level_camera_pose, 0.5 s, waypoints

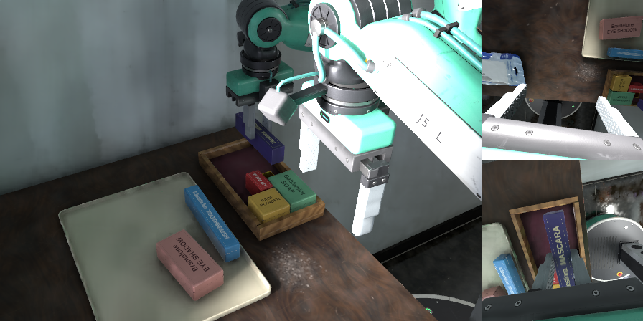R 34 514 780, 0 100 -1, 88 0 47, 25. L 109 379 445, 0 100 0, -39 0 92, 110. Camera 620, 0 60 80, 100 0 0
R508629445500600499588500547025 L527595361500600500461500592110

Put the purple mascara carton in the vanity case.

R511636449500600500588500548000
